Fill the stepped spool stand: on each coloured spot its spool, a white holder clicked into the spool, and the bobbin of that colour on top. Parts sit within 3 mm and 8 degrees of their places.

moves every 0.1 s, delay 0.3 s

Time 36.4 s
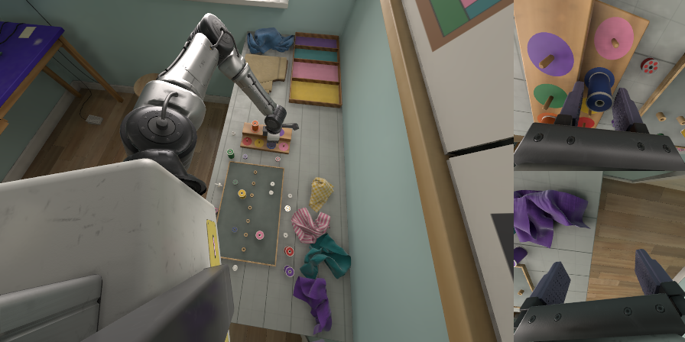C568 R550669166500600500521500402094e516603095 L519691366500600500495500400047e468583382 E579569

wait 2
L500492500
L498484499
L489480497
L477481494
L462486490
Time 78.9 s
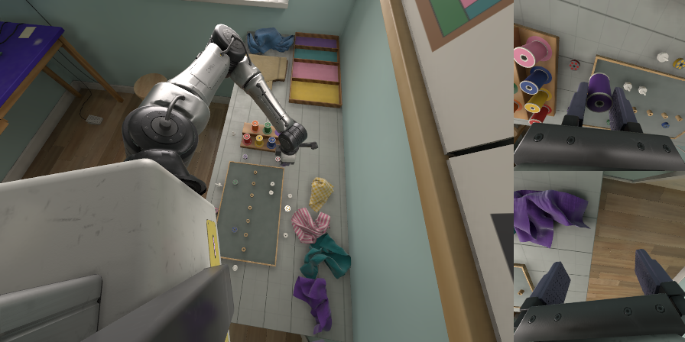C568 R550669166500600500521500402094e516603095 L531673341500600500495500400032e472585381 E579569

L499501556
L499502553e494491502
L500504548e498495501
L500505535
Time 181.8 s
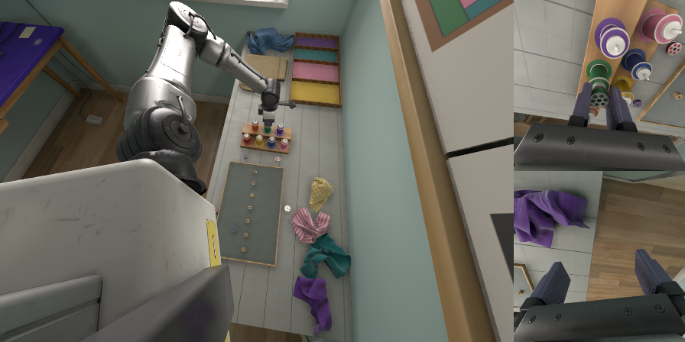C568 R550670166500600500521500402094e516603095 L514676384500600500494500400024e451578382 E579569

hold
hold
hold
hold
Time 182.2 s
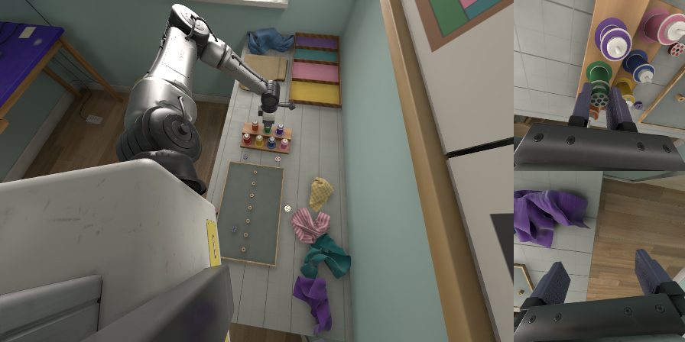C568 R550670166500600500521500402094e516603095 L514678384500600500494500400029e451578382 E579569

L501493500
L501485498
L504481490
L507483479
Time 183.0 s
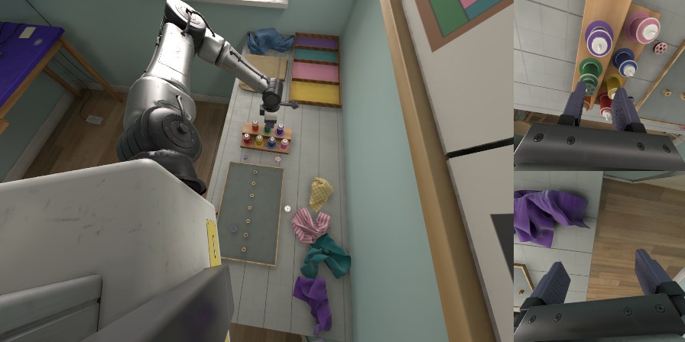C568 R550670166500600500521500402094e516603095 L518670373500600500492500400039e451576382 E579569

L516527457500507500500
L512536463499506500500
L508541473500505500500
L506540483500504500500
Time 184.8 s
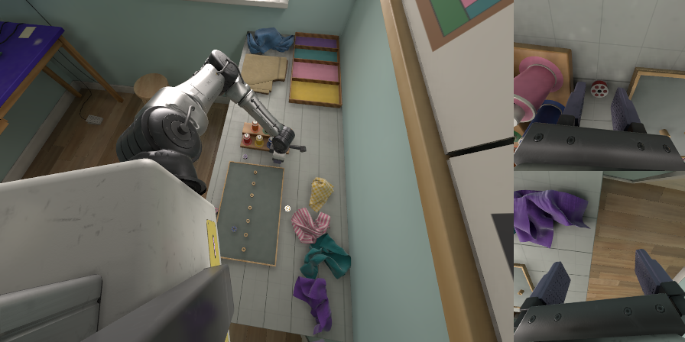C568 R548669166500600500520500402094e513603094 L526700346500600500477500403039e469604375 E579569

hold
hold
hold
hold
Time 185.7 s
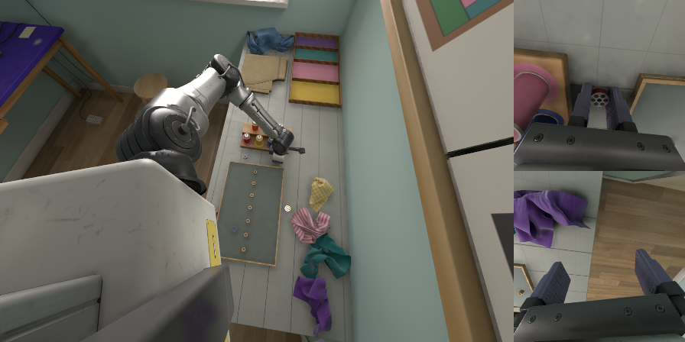C568 R548669166500600500520500402094e513603094 L526701346500600500477500403024e469603375 E579569

L493484504
hold
L499498500
hold
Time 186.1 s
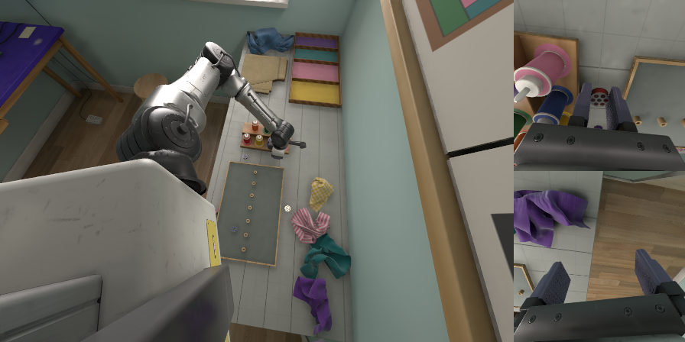C568 R548669166500600500520500402094e513603094 L524690348500600500478500403024e464596378 E579569

hold
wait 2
L497494502
L492487505500499500500
L481481513500498500500
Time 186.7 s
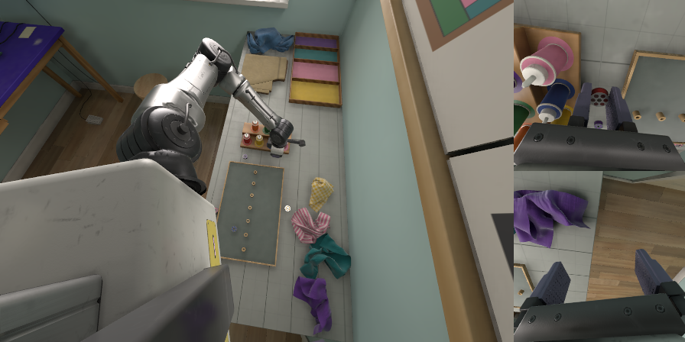C568 R548669166500600500520500402094e513603094 L523689348500600500478500403024e464596378 E579569

L470479519500497500500
L462480524500495500500
L459483525500493500500
L458486526499493500500
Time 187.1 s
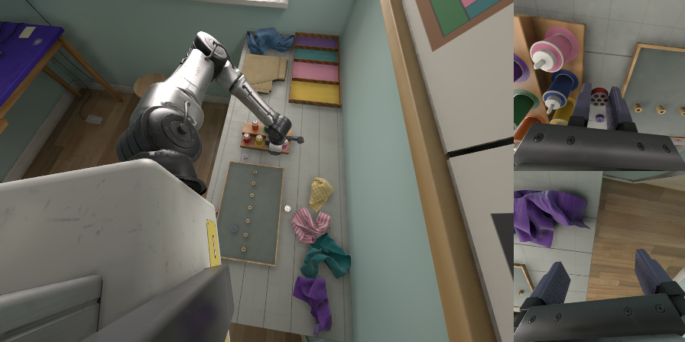C568 R548669166500600500520500402094e513603094 L518683352500600500480500402024e457587381 E579569

L457489527499494500500
L459494526500495500500
L464499523500496500500
L475504515
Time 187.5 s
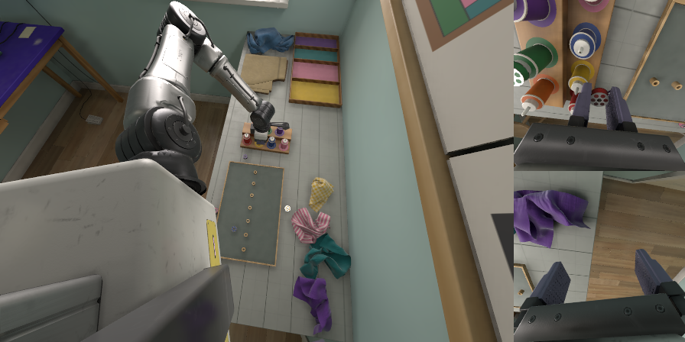C568 R548669166500600500520500402094e513603094 L501676363500600500489500401024e444571382 E579569

L486507508
L495506503
hold
hold
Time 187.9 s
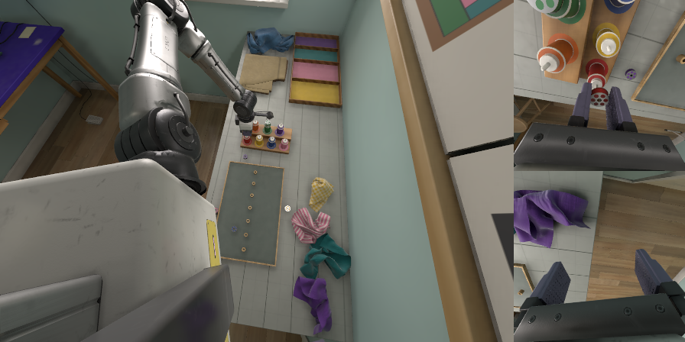C568 R548669166500600500520500402094e513603094 L487677371500600500493500400024e440564382 E579569

hold
L501504499
L501508499
L500510499
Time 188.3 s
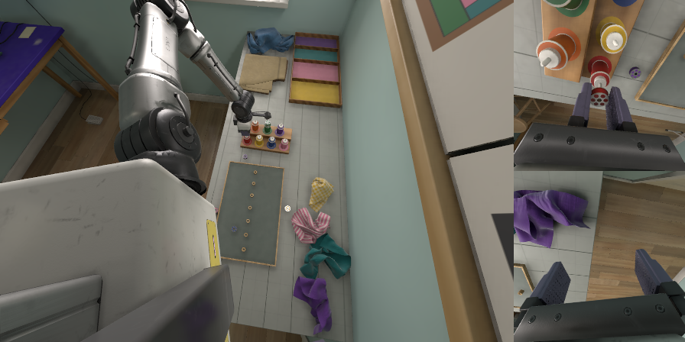C568 R548669166500600500520500402094e513603094 L487678371500600500493500400024e441565382 E579569

L499509500501499500515
L500509500
L500509500500500500500
L500506500
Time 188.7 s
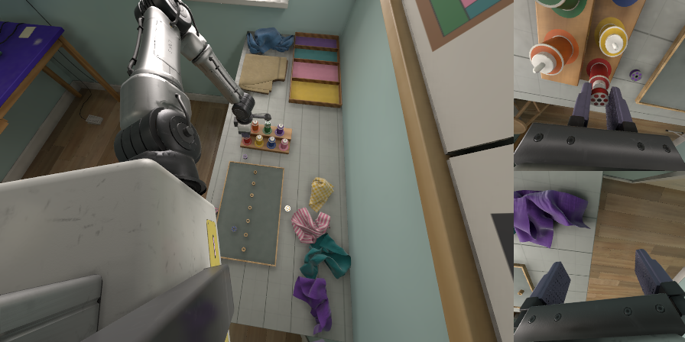C568 R548669166500600500520500402094e513603094 L487681371500600500494500400024e442568382 E579569

hold
hold
hold
hold
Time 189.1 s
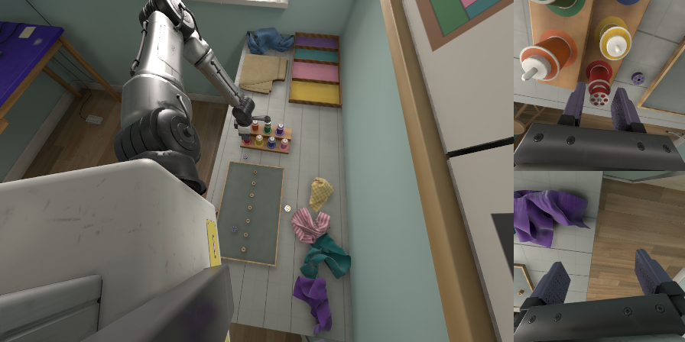C568 R548669166500600500520500402094e513603094 L487684371500600500494500400039e443570382 E579569

hold
L500492500
L500484499
L500476498
L500475494
L498486481500501500500
L497504467500502500500
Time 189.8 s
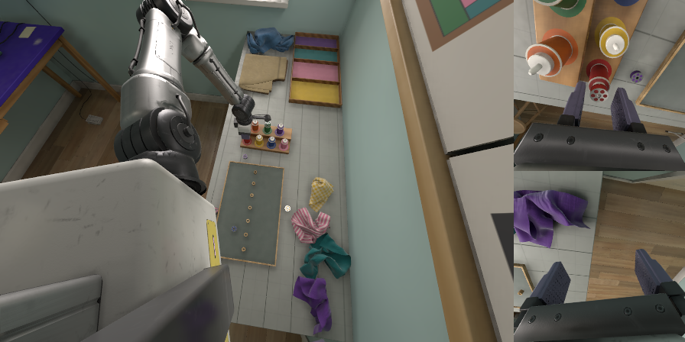C568 R548669166500600500520500402094e513603094 L487679371500600500494500400039e441565382 E579569

L496521460500504500500
L497532462500505500500
L497537471500505500500
L498538481500504500500
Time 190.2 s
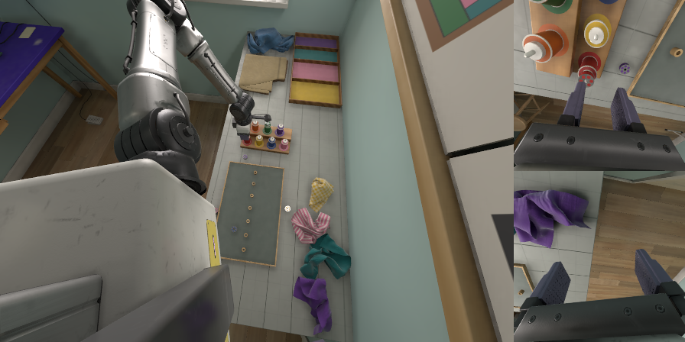C568 R548669166500600500520500402094e513603094 L486676361500600500492500400039e441567382 E579569

L499529491
L500519497
L500509500
hold
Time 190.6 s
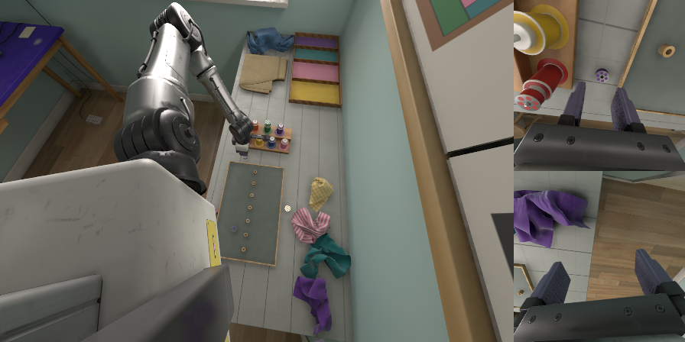C568 R548669166500600500520500402094e513603094 L485692350500600500485500401039e447581382 E579569

hold
hold
L500506502
L500512502
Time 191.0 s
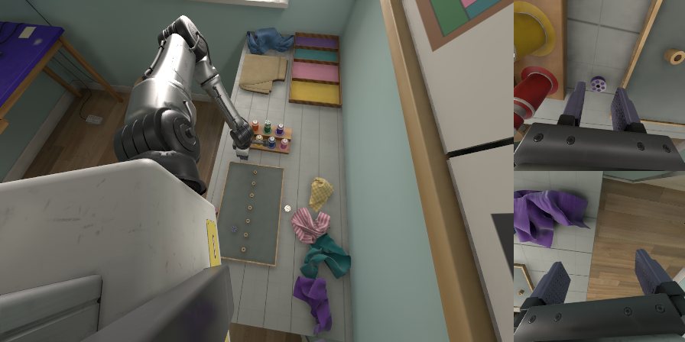C568 R548669166500600500520500402094e513603094 L485695350500600500485500401039e447583381 E579569

L499515501e507509499
L499514500500500500477
L501511501
L500508500
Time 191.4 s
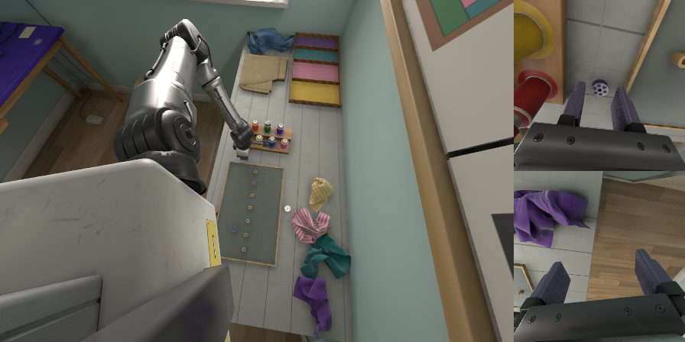C568 R548669166500600500520500402094e513603094 L485699350500600500485500401039e449586381 E579569

L500504500
hold
hold
hold
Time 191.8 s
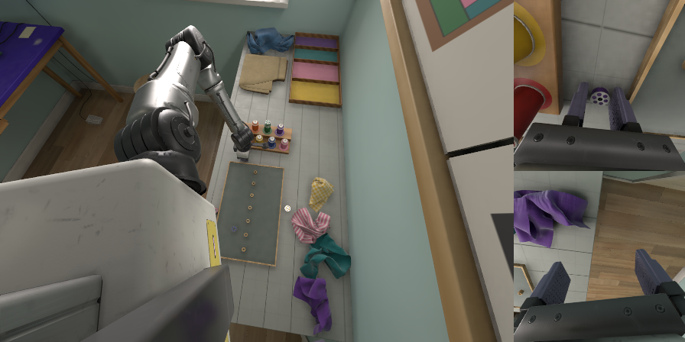C568 R548669166500600500520500402094e513603094 L485703351500600500485500401024e450589380 E579569

hold
L500500500500500500490
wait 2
L500494500
L500486500
L502475502
L504470503
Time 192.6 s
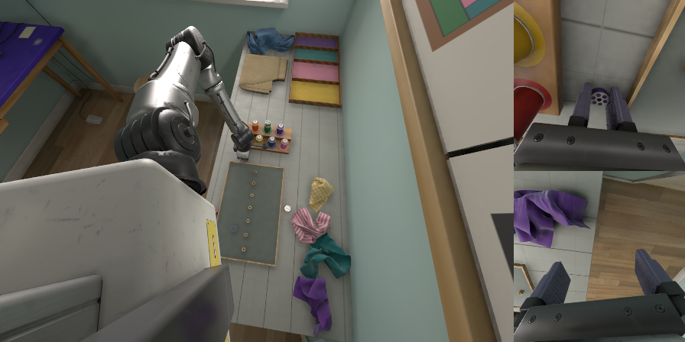C568 R548669166500600500520500402094e513603094 L485701351500600500485500401023e450588380 E579569

L506474504
L505484503
L503493501
hold
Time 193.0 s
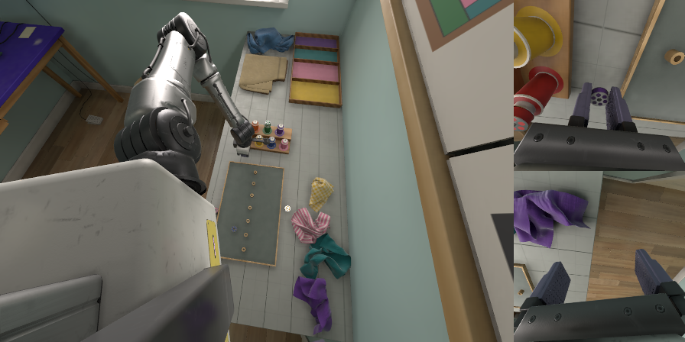C568 R550669166500600500521500402094e516603095 L487691352500600501486501401023e447580381 E579569

hold
L502493502
L505486504
L515478511500499500500
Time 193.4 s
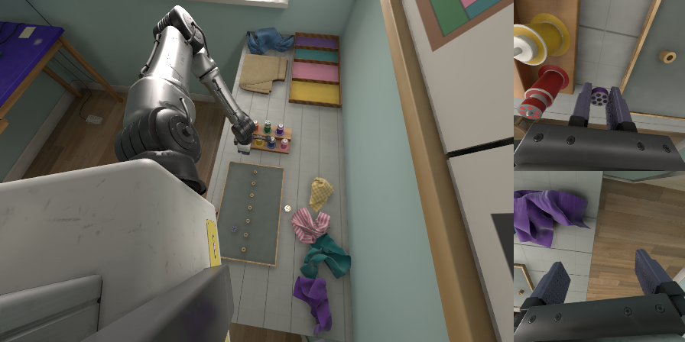C568 R548669166500600500520500402094e513603094 L487689352500600500485500401023e447578382 E579569

L525474517500498501500
L534473522499498500500
L537477526500497500500
L539480528500497500500
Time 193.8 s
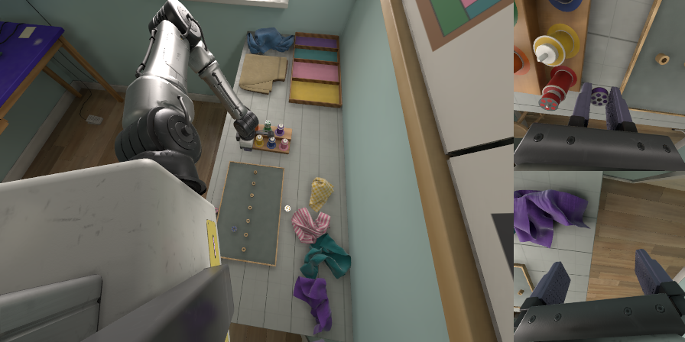C568 R548669166500600500520500402094e513603094 L493681356500600500486500401023e445574382 E579569

L541483527500497500500
L542486528500497500500
L542490528
L539494526500498500500
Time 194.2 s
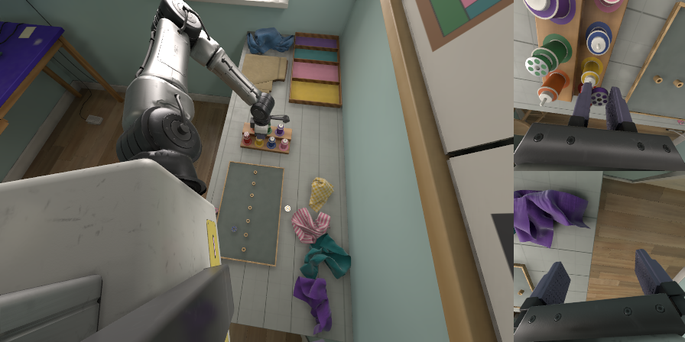C568 R548669166500600500520500402094e513603094 L509672367500600500491500400023e448574382 E579569

L534498523
L523503516
L513506509
L505505504
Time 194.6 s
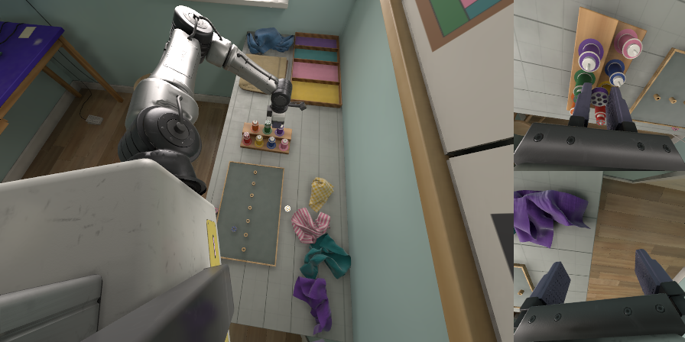C568 R548669166500600500520500402094e513603094 L526669378499600499493499400023e456581382 E579569

hold
L500501500
hold
hold
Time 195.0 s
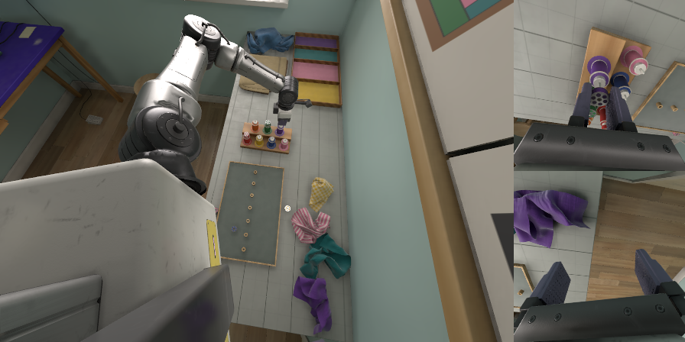C568 R548669166500600500520500402094e513603094 L529671381500600500493500400023e459583382 E579569

hold
L500504500
L499508500
L499510499
L500510500501500500515
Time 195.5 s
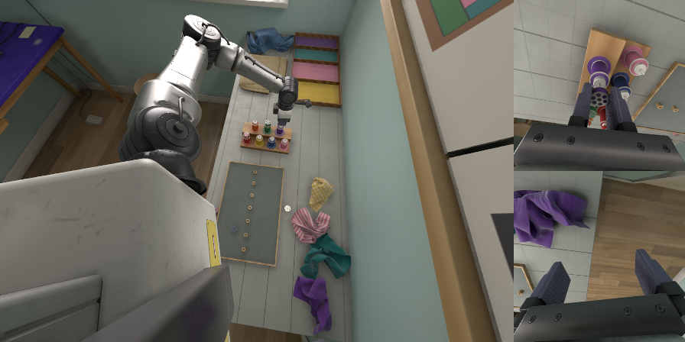C568 R548669166500600500520500402094e513603094 L529671381500600500493500400023e459584382 E579569

L500510500
L500509500
L500505500
hold
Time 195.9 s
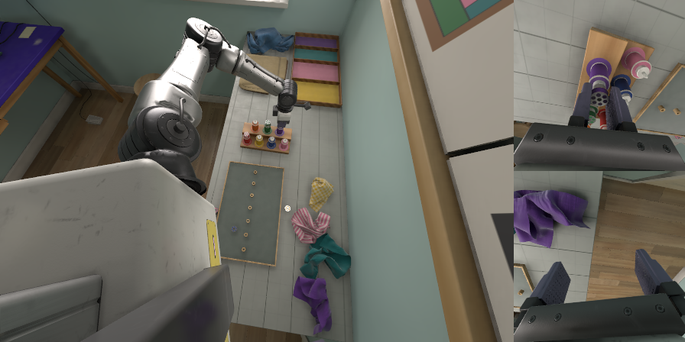C568 R548669166500600500520500402094e513603094 L529675381500600500493500400023e460586381 E579569

hold
L500500500
hold
hold
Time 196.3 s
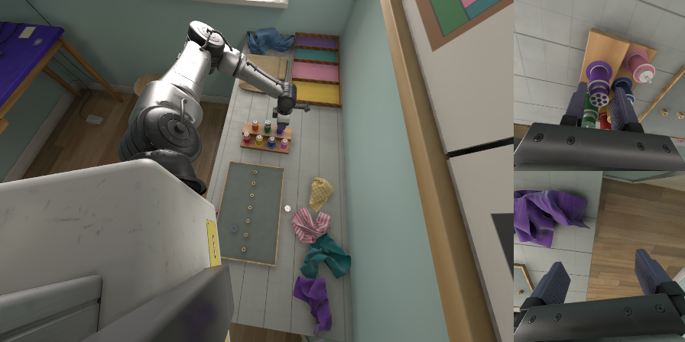C568 R548669166500600500520500402094e513603094 L529677381500600500493500400038e461587381 E579569

L500492500
L500484498
L501483486
L502487471
L503493456e504500500
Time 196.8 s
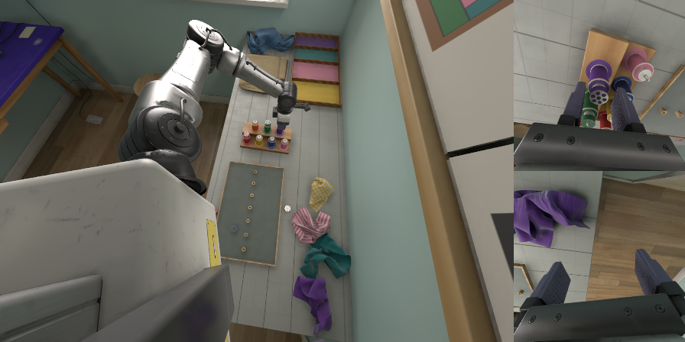C568 R548669166500600500520500402094e513603094 L529674380500600500493500400038e460585382 E579569

L503498448e509504499
L504501444
L504503444
L503505444499500500500
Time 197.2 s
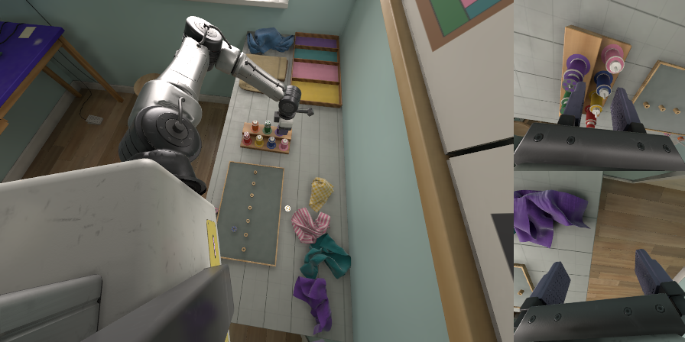C568 R548669166500600500520500402094e513603094 L530670364500600501493501400038e461585382 E579569

L503506444
L504506444
L504508444
L503509444e529527485
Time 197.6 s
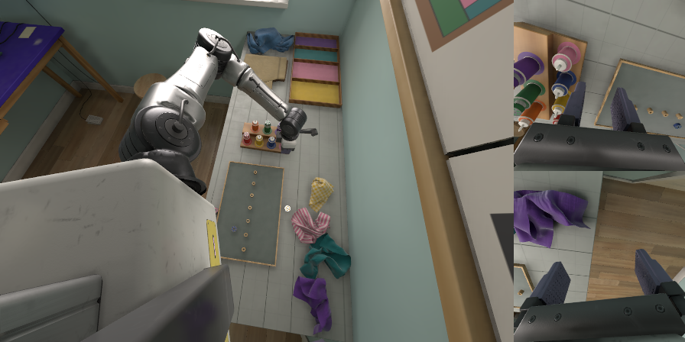C568 R550670166500600500521500402094e516603095 L533673338500600500494500400038e468593379 E579569

L503511444
L504512445
L503515446
L503519447
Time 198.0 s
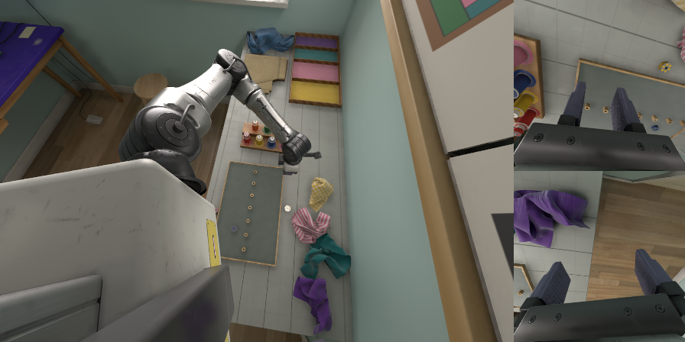C568 R548669166500600500520500402094e513603094 L533676314500600500493500400038e479604373 E579569

L503522450
L503527456
L502530465
L501526479e509516481
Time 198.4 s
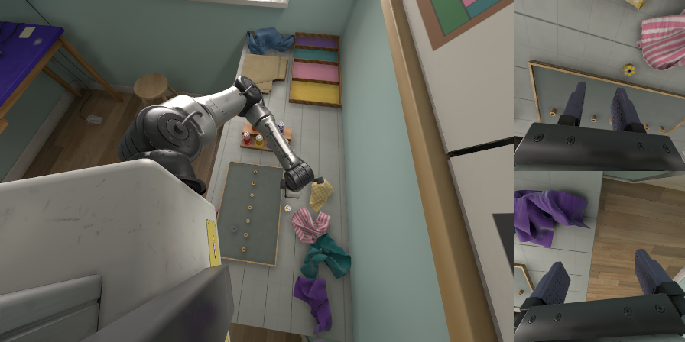C568 R548669166500600500520500402094e513603094 L534683294500600500494500400038e490619361 E579569

L500519491
L500509499
L500503500
hold
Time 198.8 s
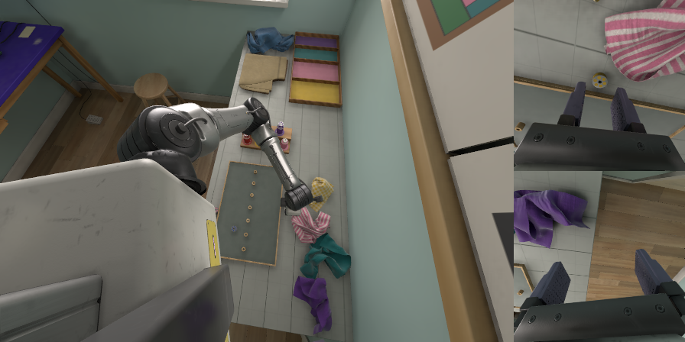C568 R548669166500600500520500402094e513603094 L535694284500600500493500400038e495626352 E579569

hold
L500506500
L500512500
L500515500
L500515500500500500477
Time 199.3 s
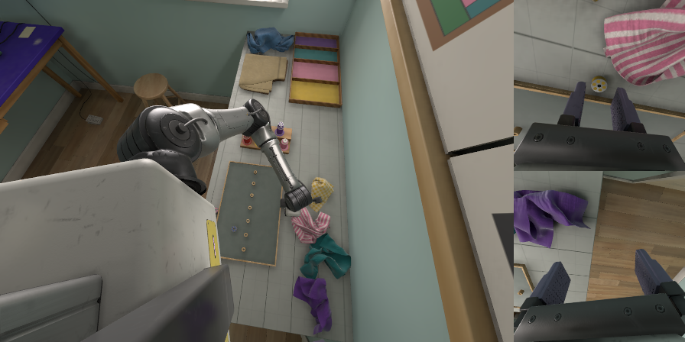C568 R548669166500600500520500402094e513603094 L535695284500600500493500400038e494627351 E579569

L499512500
L499508500
hold
L501501500
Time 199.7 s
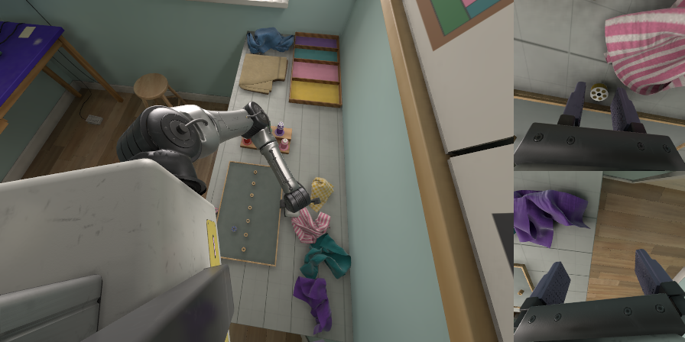C568 R548669166500600500520500402094e513603094 L535701284500600500493500400038e494629349 E579569

hold
hold
hold
hold
